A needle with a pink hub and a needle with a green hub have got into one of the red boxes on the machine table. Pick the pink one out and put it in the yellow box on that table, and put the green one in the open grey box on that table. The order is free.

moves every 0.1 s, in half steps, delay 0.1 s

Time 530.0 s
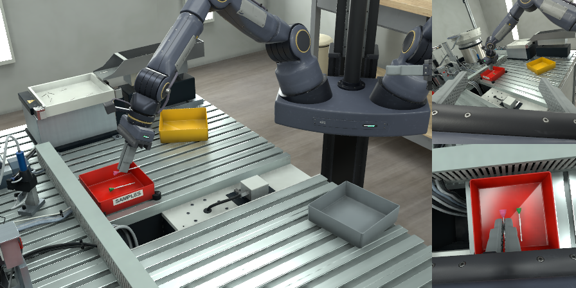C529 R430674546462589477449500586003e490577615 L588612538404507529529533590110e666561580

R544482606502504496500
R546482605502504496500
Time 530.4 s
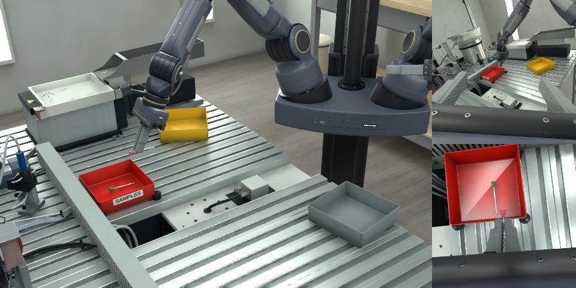C529 R437671564463590478451501587003e494568626 L588612538404507529529533590110e666561580

R539490606502504496500e536460559
R541494612502504496500
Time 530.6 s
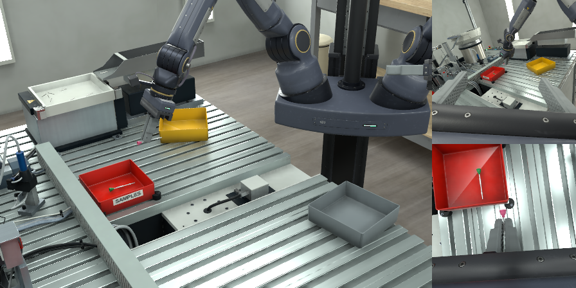C529 R441670575463591480453500588003e498563631 L588612538404507529529533590110e666561580

R544496609500504497500
R544496609503504497500
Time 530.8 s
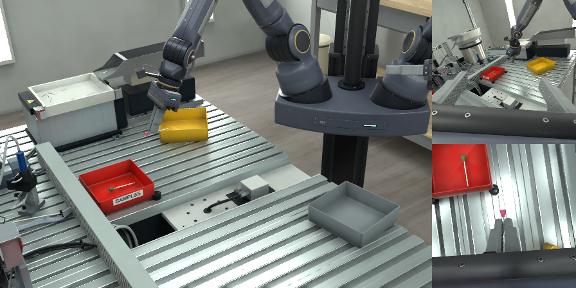C529 R445669587464591481454501589003e502559638 L588612538404507529529533590110e666561580

R541498609503506497500
R539504606502506496500
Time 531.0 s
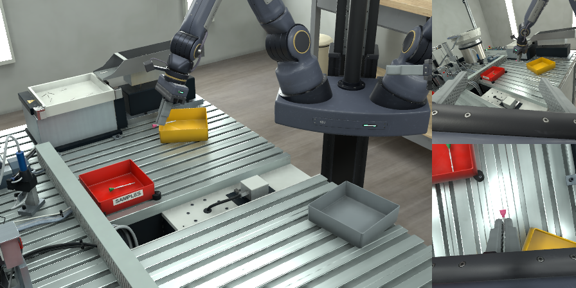C529 R450669599464591482455500590003e507556645 L588612538404507529529533590110e666561580

R539514606
R538526601500504497500
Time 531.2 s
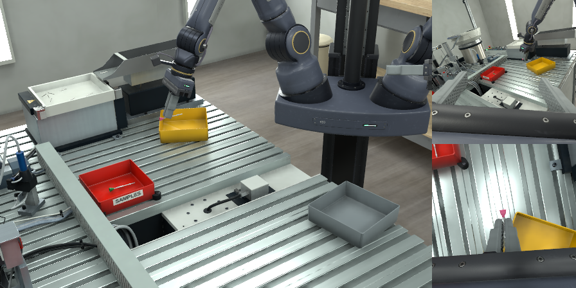C529 R454669610465592483457500591003e511553650 L588612538404507529529533590110e666561580

R534548584
R526568562502502499500
